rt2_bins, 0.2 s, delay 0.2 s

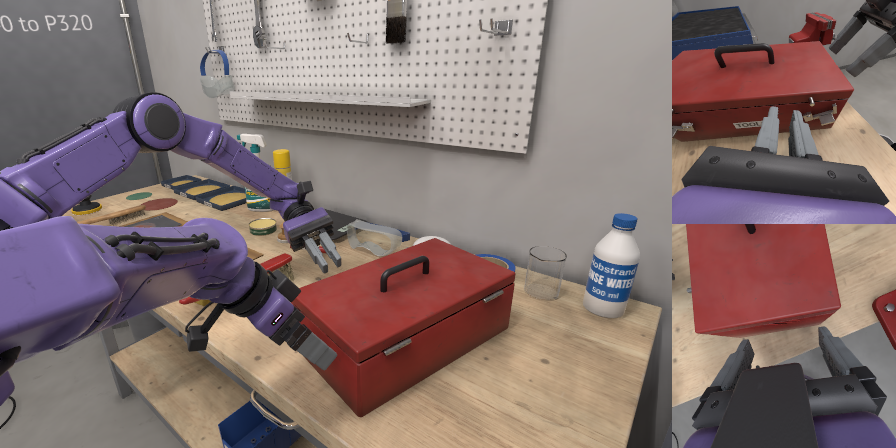R 480 248 114, 49 30 -82, 52 -86 0, 94. L 525 470 121, 41 -81 -41, -91 -36 -20, 19. Camera 513 -239 493, 4 92 -38, 100 -6 -4

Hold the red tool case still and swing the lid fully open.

0 128 128 128 128 128 128 0 118 122 129 110 135 135 203
